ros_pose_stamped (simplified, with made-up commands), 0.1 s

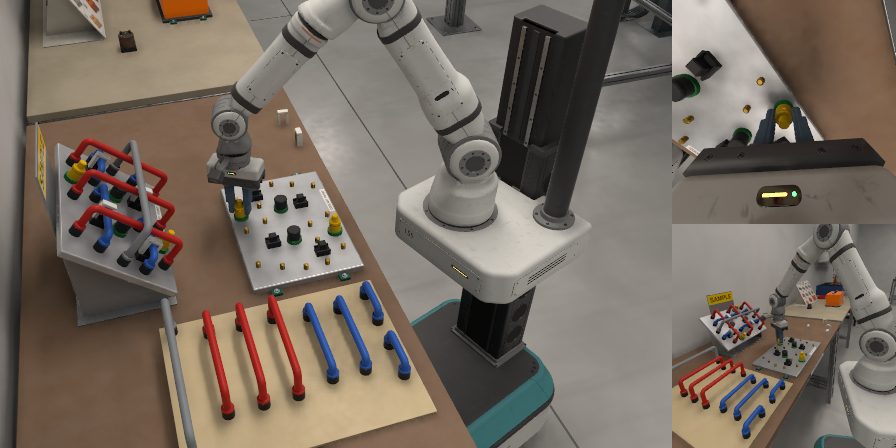R 464 -270 38, 0 0 -100, 64 -77 0, 24. Base. Camera 1025 783 978, -47 -60 -64, -79 62 0
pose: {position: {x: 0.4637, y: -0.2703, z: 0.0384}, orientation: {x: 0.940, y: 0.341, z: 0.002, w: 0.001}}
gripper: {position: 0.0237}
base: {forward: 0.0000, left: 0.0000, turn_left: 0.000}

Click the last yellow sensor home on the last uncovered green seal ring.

pose: {position: {x: 0.4638, y: -0.2704, z: 0.0381}, orientation: {x: 0.940, y: 0.341, z: 0.001, w: -0.001}}
gripper: {position: 0.0387}
base: {forward: -0.0001, left: 0.0000, turn_left: 0.000}
